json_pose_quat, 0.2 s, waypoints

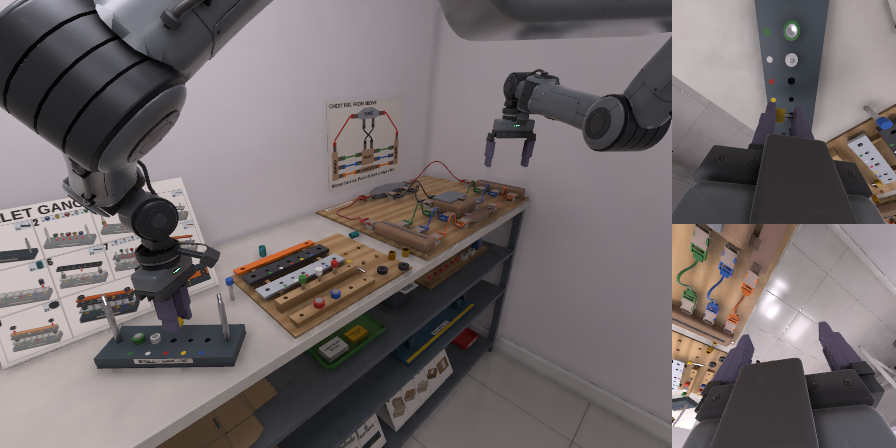R 590 -188 256, 0 0 -100, 0 -100 0, 94. L 56 580 89, 0 0 -100, 99 -14 0, 25. Base. Camera -407 239 490, 91 8 -40, 8 -100 -2
{"right": {"position": [0.590, -0.188, 0.256], "rotation": [0.000, -1.000, 0.000, 0.000], "gripper": 0.094}, "left": {"position": [0.056, 0.580, 0.089], "rotation": [0.001, 0.756, 0.654, 0.001], "gripper": 0.025}, "base": [0.000, 0.000, 0.000]}

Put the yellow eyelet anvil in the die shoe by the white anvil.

{"left": {"position": [0.043, 0.587, 0.086], "rotation": [0.001, 0.709, 0.706, 0.001], "gripper": 0.020}}
